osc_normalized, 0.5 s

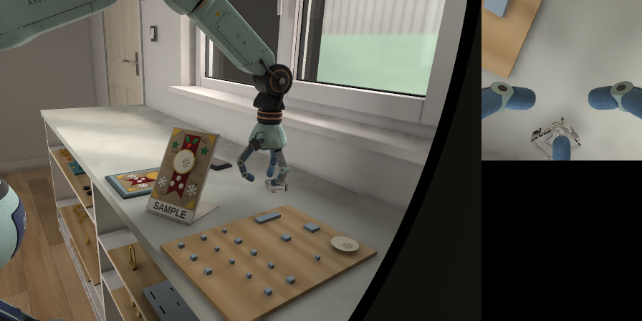R 585 -106 57, 0 0 -100, -4 100 0, 53, tips 0 -34 136, 30 17 136, -30 17 135. Base. Camera 60 -741 373, 55 78 -31, 83 -56 4

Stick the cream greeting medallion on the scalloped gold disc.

[0.011, -0.742, 0.014, 0.004, 0.002, 0.001, 0.25, 0.000, 0.000, 0.000, 0.000, 0.000, 0.000, 0.000, 0.000, 0.000, 0.000, 0.000, 0.000]
